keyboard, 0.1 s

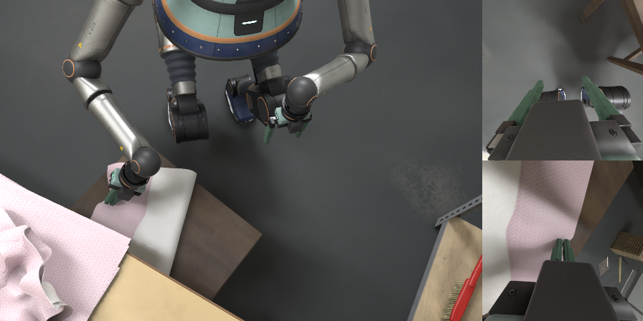R -210 1168 383, -46 88 -12, -89 -45 9, 3. L 239 1094 560, 0 100 0, -96 0 -28, 80. Camera 1629, 10 91 40, 99 -11 0

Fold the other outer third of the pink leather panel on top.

R> d1 r2 x3
